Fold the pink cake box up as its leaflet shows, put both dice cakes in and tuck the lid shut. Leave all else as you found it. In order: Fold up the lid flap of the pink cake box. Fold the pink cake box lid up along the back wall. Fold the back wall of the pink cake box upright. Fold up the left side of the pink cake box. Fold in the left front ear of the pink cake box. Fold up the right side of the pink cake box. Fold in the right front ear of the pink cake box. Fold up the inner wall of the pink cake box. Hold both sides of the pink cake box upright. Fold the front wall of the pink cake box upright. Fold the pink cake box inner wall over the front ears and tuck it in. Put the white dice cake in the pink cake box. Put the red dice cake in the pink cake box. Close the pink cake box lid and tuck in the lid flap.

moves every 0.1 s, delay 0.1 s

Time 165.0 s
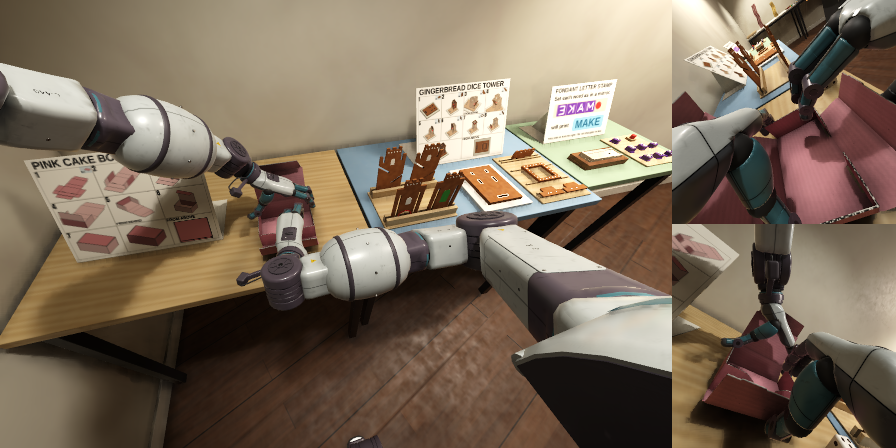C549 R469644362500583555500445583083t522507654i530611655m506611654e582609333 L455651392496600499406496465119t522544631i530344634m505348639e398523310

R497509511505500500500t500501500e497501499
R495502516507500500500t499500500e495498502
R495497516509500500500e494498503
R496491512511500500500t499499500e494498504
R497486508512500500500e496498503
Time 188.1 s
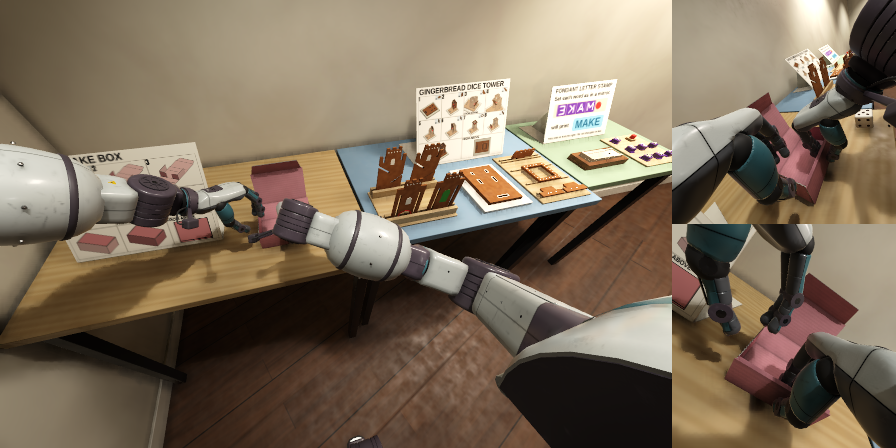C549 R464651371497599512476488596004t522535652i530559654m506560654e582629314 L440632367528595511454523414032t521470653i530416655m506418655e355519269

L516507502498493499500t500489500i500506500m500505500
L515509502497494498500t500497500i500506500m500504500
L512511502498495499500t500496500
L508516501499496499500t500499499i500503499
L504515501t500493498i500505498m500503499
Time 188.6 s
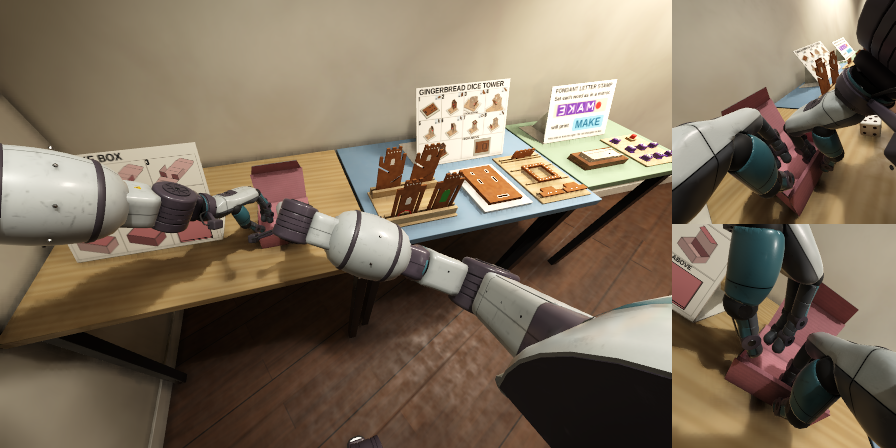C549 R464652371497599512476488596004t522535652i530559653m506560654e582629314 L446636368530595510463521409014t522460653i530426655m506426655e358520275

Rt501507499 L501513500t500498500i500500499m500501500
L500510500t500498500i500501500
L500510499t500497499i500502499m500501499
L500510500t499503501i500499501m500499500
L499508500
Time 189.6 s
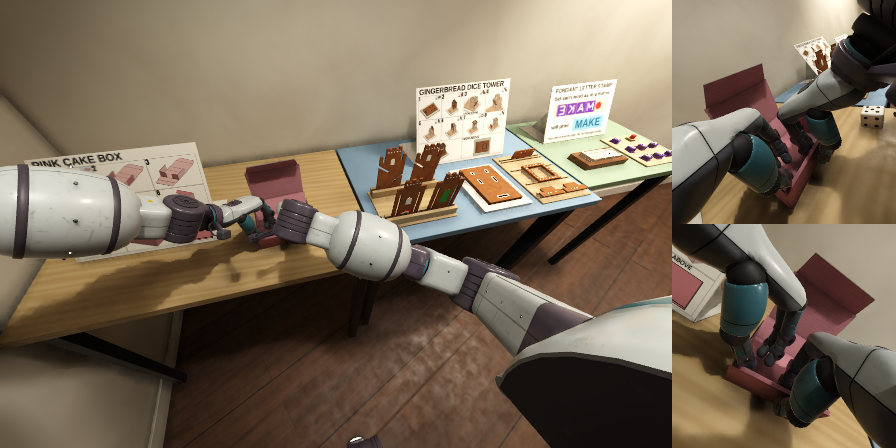C549 R464652371497599512476488596003t522535653i530558653m506560654e582629314 L447644368530595510465521409010t521458654i530427655m506427654e358529276

hold
Lt501501500
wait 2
Lt501501500
hold
L500499500
Lt501500500
hold
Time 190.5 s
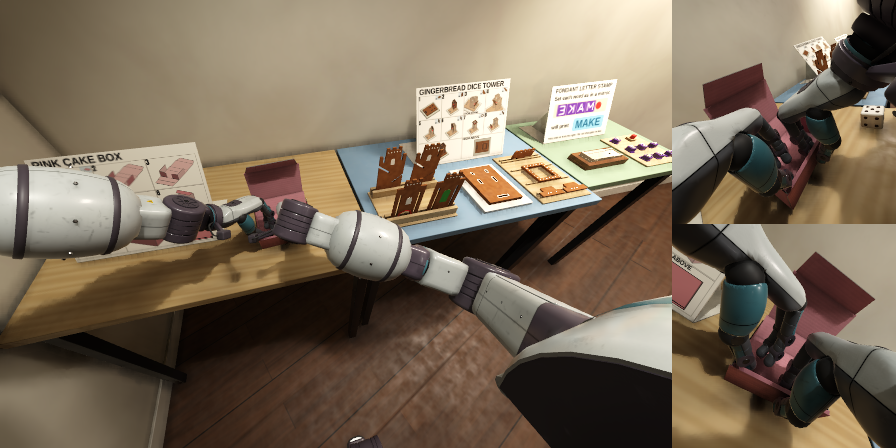C549 R464651371497599512476488596003t522535653i530558653m506560654e582629314 L447644368530595510465521409011t521458653i530427655m506427654e358529276

hold
L500497501
L500493501
L501490500
L501490499
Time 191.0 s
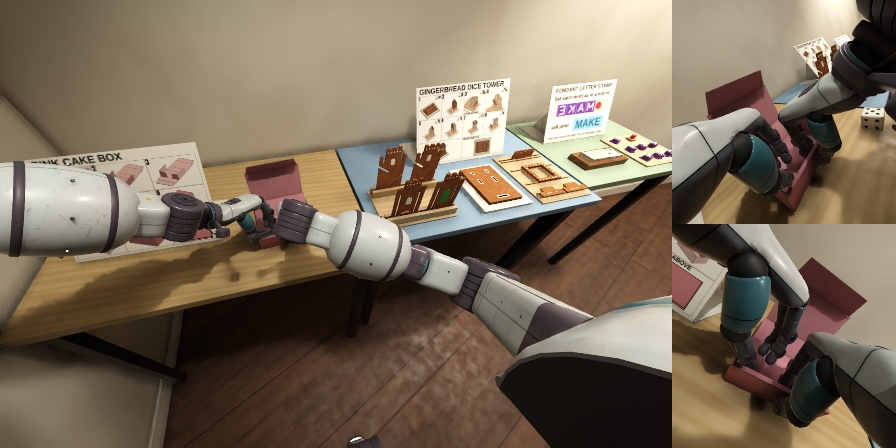C549 R464651371497599512476487596003t522535653i530558653m506561655e582629314 L447643368530595510465521409010t522458653i530427655m506427654e358527276

L501492498t500499500
L501494498
L500496499
hold
hold
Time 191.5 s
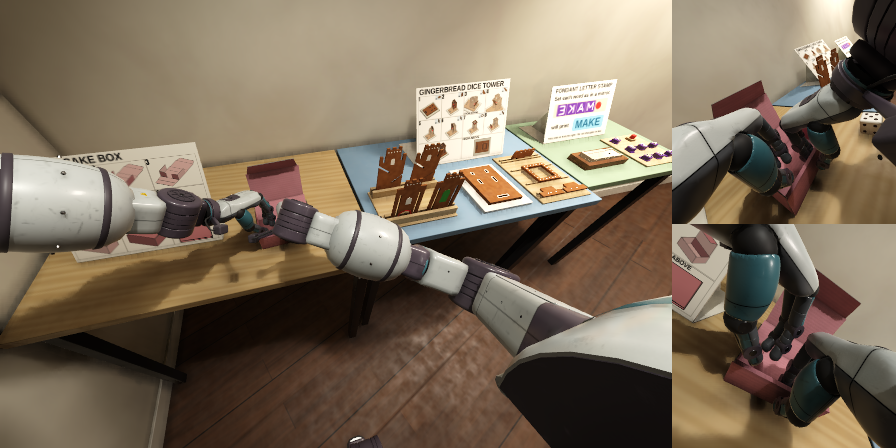C549 R464652371497599512476488596003t522536653i530558653m506561655e582629314 L448639368530595510465521409009t522457653i530427655m506427654e358524275

L500501500
hold
L500501498500498500500e502496502
L500501495500496500500e501496500
L500503494500495500500e499500499
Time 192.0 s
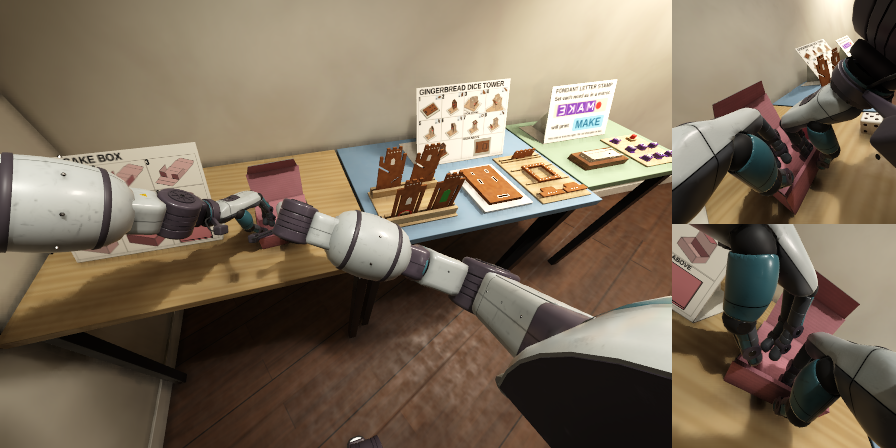C549 R464651371497599512476488596003t522536653i530558653m506561655e582629314 L448639367530595511466521408009t522457653i530427655m506427654e358523275

L500505497e498504499
L500508498e499507501
L500508500t499503501e500507501
Rm500497499 L501509501e500508501
L502509501t499505501e499509501
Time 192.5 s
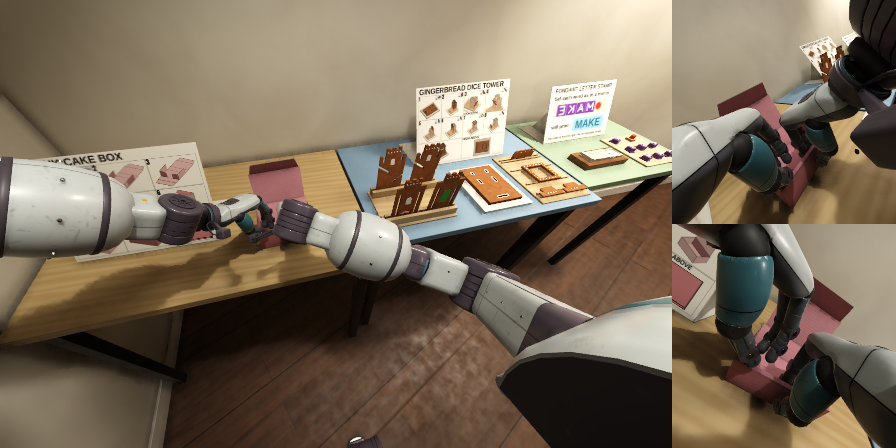C549 R464652371497599512476487596003t522537652i530559654m506561655e582629314 L447640366529595512470521407006t522453652i530427655m506427654e358523275

Lt499506501e499509501
Lt499507502
L501508502500500500500t499508502
L501508501t499509503
hold
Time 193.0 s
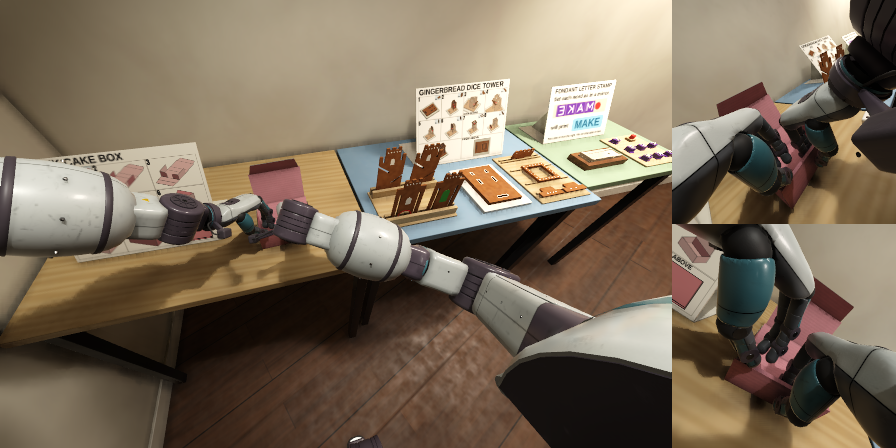C549 R464652371497599512476487596003t522537652i530560654m506561655e582629314 L447641366529595512470520407006t522454652i530427655m506427654e358523276

Lt499510503
L501510500
L501512500t499511502
L501513500
L501514500t499512503
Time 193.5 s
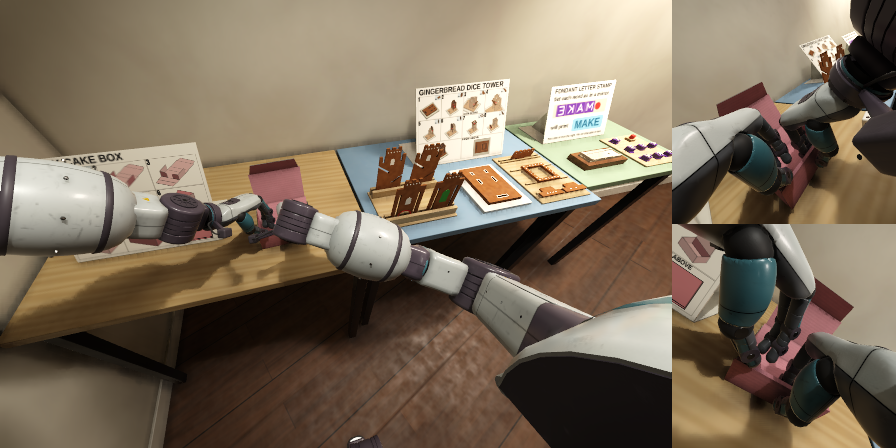C549 R464652371497599512476487596003t522537652i530560654m506561655e582629315 L447641366529595512470520407006t522454652i530427655m506427654e359523276

L501514500t499513503
hold
Lt498515503
hold
Lt498516504
L501514500t498516504
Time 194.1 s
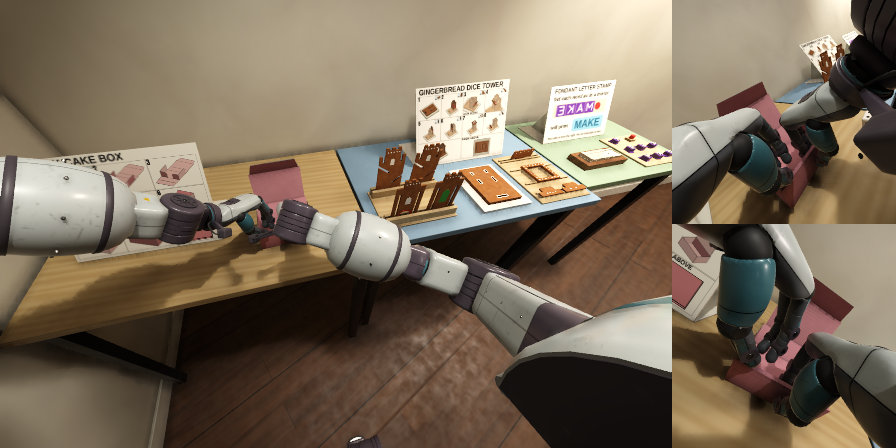C549 R464652371497599512476487596003t522537652i530560654m506561655e582629315 L447641367528595512470520407006t522454652i530427655m506427654e359523276

Lt498517504
Lt498517503
Lt497518503
Rt501502499i500498499m500498499
Rt500501500i500501500m500501500 Lt497519503
Rt500499500
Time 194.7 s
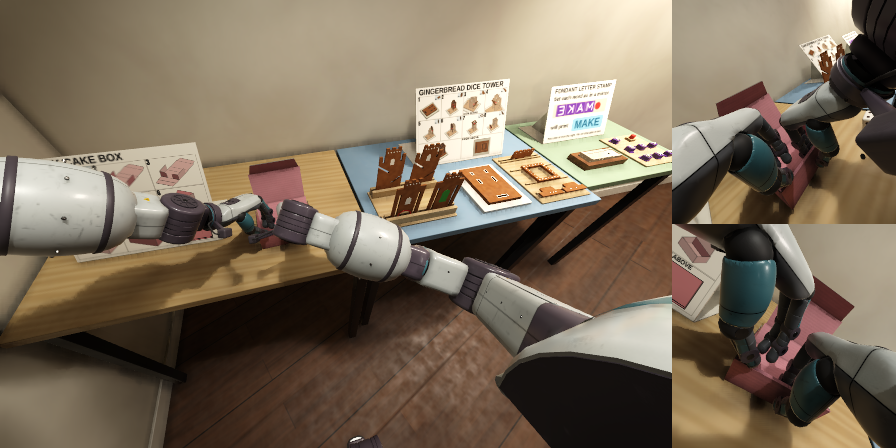C549 R464652371497599512476487596003t522537652i530560654m506561656e582629314 L447641367528595512470520407007t522455653i530427655m506427654e359523276

Rm500501500 Lt497519503
Rt500499500i500501500m500501500 Lt497519503
Rt500499500m500502500 Lt497519503
Rt500495500i500505500m500505500 Lt497520503
Rt500491500i500513501m500512500
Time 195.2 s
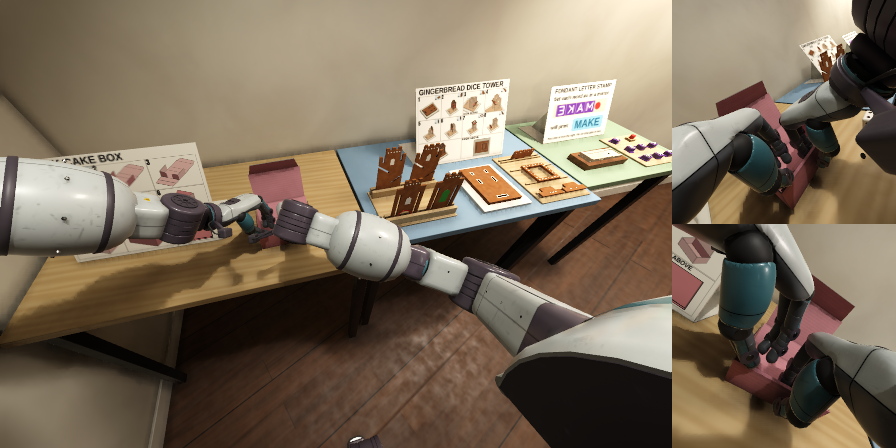C549 R464652371497599512476487596007t522535652i530561654m506563656e582629315 L447641367529595512470520407008t522456653i530427655m506427654e358523276

Rt500489501i500519501m500511498 Lt496519503
Rt500489501i500522501m500514499 Lt495518503
Rt500489500i500518500m500517499
Rt500489500i500514500m500518501 Lt494517503
Rt500489500i500512500m500516500
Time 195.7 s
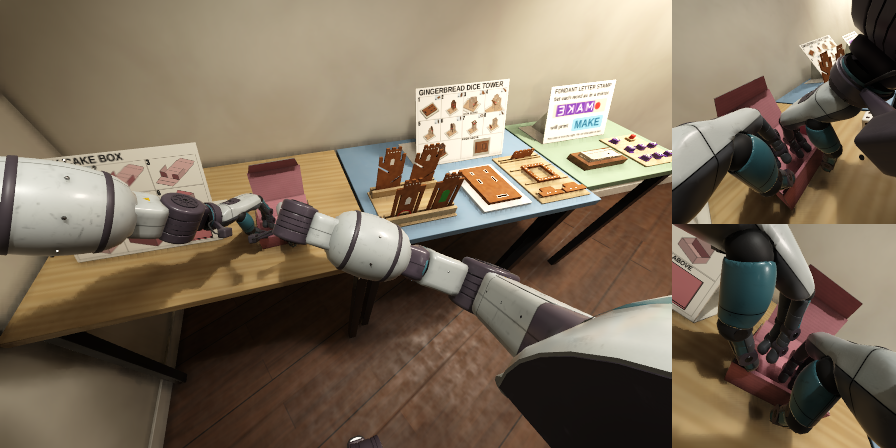C549 R464652371497599512476487596042t522521653i530585655m506581654e582629315 L447640367529595511470520407011t523459654i530427655m506427654e359523277

Rt500488500i500511500m500513500 Lt493515502
Rt500488500i500511500m500512500 Lt492514501
Rt500490500i500509500m500510500
Rt500495500 Lt491513501
Rt500499500
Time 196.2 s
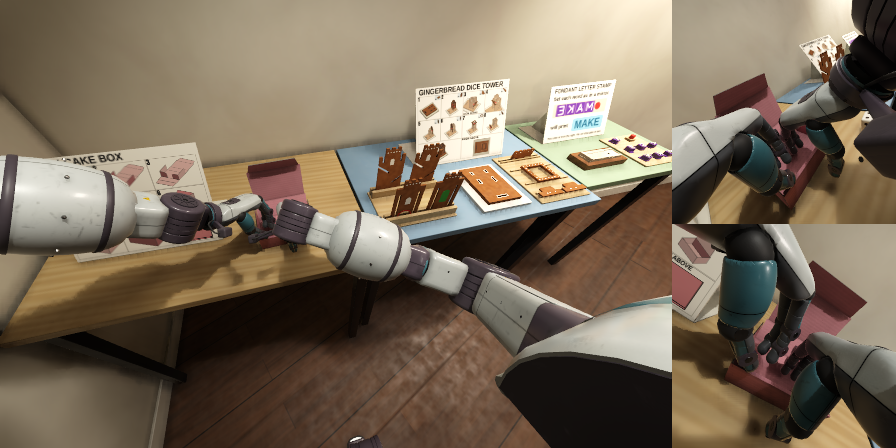C549 R464652371497599512476487596079t521504653i530603655m506603655e582629315 L448640367529595511470520407012t523459654i530427655m506427654e359523277

Rt500502500 L499511500t491513502
Rt500503500 L499506500
R499498502t500503500 L498497499t492514502
R499492501t500503500 L495486497
R499481500t500503500 L491477493t495509500
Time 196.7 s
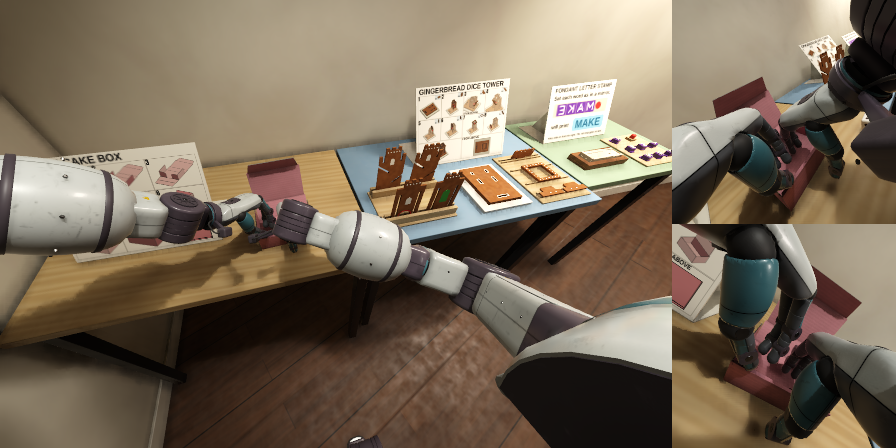C549 R464652371497599512476487596081t521504653i530605655m506606654e582629314 L448640366529595511470520407012t521459654i530427655m506427654e358522276

R500468499t500503500 L490470489t504493499
R508464498499499500500t500503500 L492475485503499500500t506488498
R520469497499496500500t500503500e519486509 L497487481509495501500t506488499
R532481495499493499500e537484503 L501499477513493501500e470543465
R539490494499490499500 L502501476516492502500e469558461
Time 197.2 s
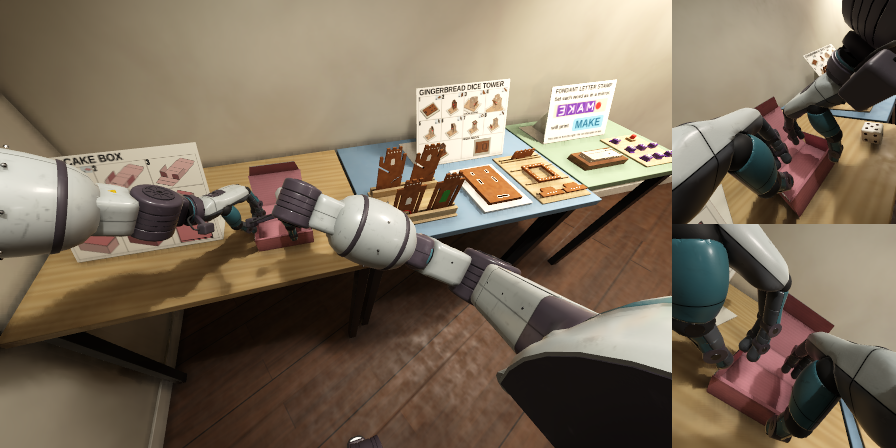C549 R466638371496599512475487596077t522508653i530605655m506606654e584625318 L444628362528595515472523407014t519462654i530427655m506427654e353516265

R543496492499489500500 L501499478516491502500e474561461
R545500492499490500500 L501500477516491502500e481558466
R546502492499490500500 L500502477516491502500e487552471
R545501493499489500500 L499504478517490501500e492545478
R545502493499489500500 L498505480517490501500
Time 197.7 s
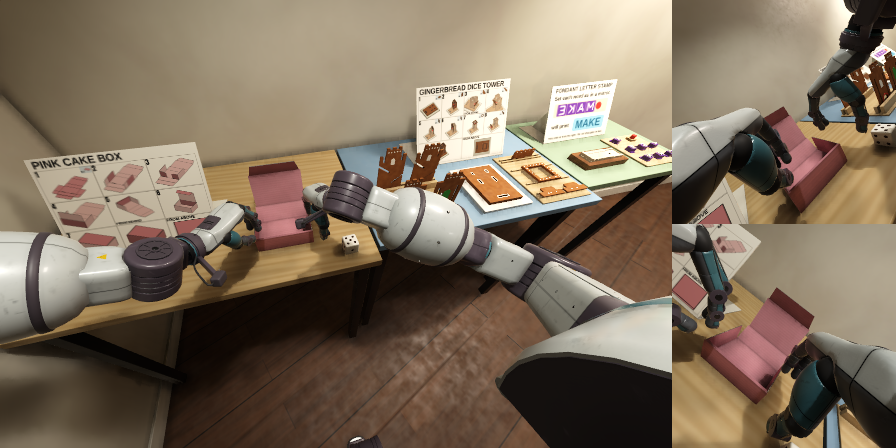C549 R488633367495599511458488590076t522509653i530605655m506606654e611615313 L444627350519587546485549414010t521457654i530427655m506427654e342542248

R545503494499490500500 L498506480516490502500
R540511494499491500500 L497507480516490502500
R531522496499493500500 L496506480516490502500
R519525498499496500500 L494508480515490502500e505534496
R508515500499498500500 L492508481515489501500e507532499
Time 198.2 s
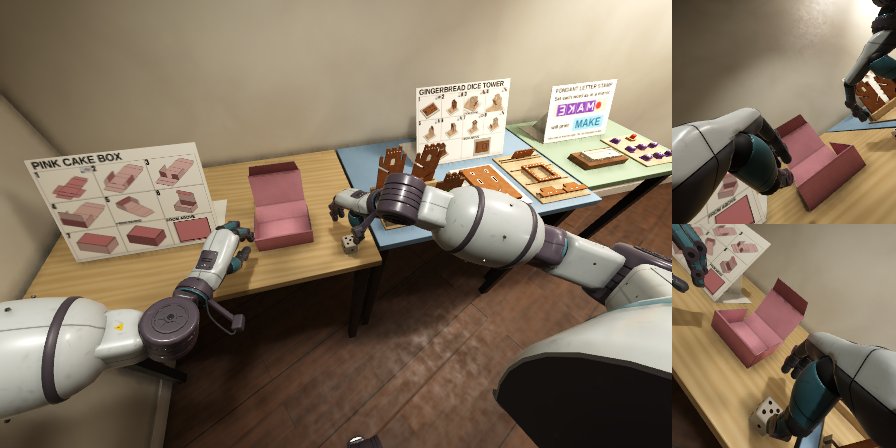C549 R508637364494599510443488582076t522509653i530605655m506606654e636600302 L442628341507571570497570429010t521457654i530427655m506427654e341560241

R502505501 L492509482516489501500e508533501
L493509482516489502500e510534503
R500502500 L495508485512491502500
L499504492
hold
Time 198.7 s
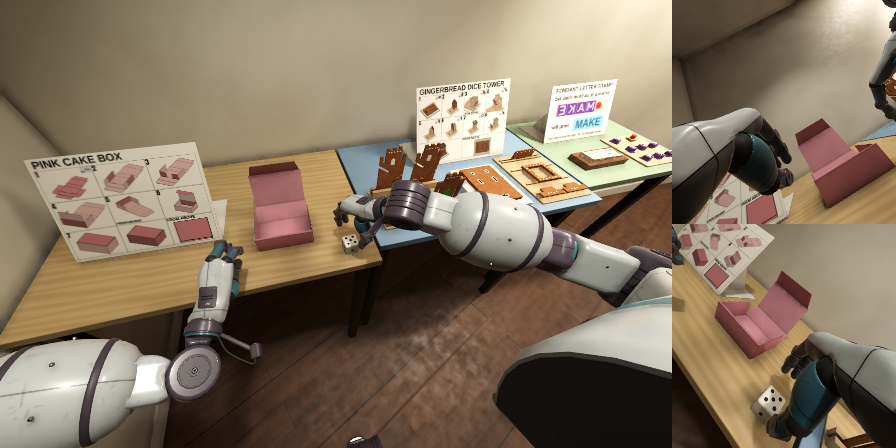C549 R511641364494599509442489581076t522509653i530605655m506606654e639599300 L438630332491552585505585448010t521457654i530427655m506427654e345575240

L500502501501500500500
hold
L500501500
R500501500500502500500
R499506499500508500500
